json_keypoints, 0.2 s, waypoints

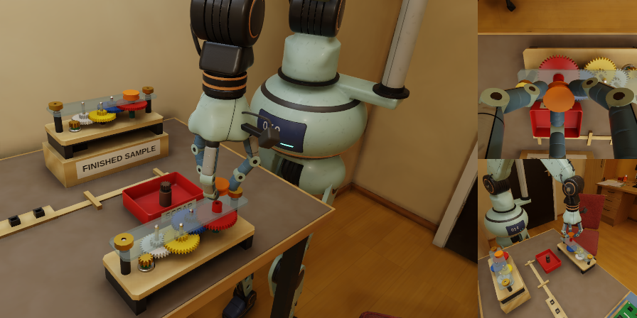R 507 135 138, -2 1 -100, 77 -63 -2, 28, tips 0 -21 146, 20 12 145, -19 11 146. Base. Camera 902 434 452, -73 -49 -48, -60 80 10
{"arm": {"points": [509.2, 133.3, 257.6, 488.2, 150.0, 138.2, 525.1, 119.7, 137.0], "thumb": [0.0, -20.8, 146.0], "index": [20.2, 11.6, 145.5], "middle": [-18.8, 10.7, 145.7]}, "base": [0.0, 0.0, 0.000]}

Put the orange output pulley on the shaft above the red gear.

{"arm": {"points": [509.9, 133.7, 234.4, 493.5, 145.9, 115.0, 518.9, 125.0, 114.0], "thumb": [0.0, -11.5, 142.1], "index": [8.0, 4.9, 139.9], "middle": [-6.8, 3.6, 140.2]}, "base": [-0.1, 0.1, 0.000]}
